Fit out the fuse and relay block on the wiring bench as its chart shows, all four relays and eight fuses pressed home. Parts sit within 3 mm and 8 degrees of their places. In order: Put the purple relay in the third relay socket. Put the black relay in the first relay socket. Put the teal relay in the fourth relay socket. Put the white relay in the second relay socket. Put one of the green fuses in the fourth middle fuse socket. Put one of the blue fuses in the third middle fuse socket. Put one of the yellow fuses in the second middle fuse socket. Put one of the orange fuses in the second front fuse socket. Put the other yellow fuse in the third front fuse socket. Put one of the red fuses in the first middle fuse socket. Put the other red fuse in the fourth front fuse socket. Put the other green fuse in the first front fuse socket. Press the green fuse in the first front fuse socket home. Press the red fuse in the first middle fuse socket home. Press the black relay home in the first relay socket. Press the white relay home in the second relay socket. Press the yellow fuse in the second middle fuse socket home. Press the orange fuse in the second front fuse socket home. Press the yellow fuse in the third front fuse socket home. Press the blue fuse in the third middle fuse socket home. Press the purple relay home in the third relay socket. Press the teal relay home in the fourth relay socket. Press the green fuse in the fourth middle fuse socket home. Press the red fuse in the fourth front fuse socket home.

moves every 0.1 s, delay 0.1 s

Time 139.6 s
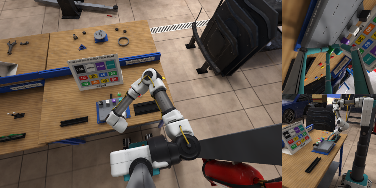C566 R462770339487574567484432572019t500491696i519506698m482505698e519667346

R500503499i486497496
R500504498t500495501i491500498m509500498
R500504498t500486503i500505500m500505500
R500502498t500481503i506508501m493509501
R500499498t500484502i507507501m492508501
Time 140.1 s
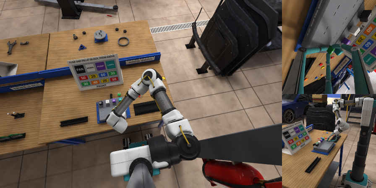C566 R462771338487574567484432572025t500485697i520508698m482508698e519667346

R500496498t500482503i506506501m493505501
R500492497t500481504i502502501m498501501
R499488498t500481504
R499484499t500482503i499499500
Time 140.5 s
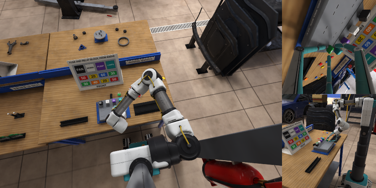C566 R462770338487573567484432572043t500478698i527516700m474515700e519666346

R499481499t500485502
R500478501500501500500t500492501
R504478506499505504500t500504500
R508480511496511509500t500510499
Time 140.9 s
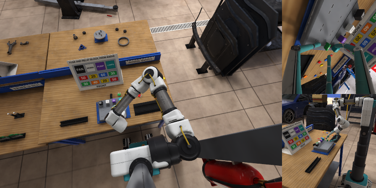C566 R462764338488574566484433572054t500459701i526515700m474515700e520662346

R510485516493519516500t500509499
R511489519490527521500t500505499
R511492520488533524500
R511494521487536526500t500501500
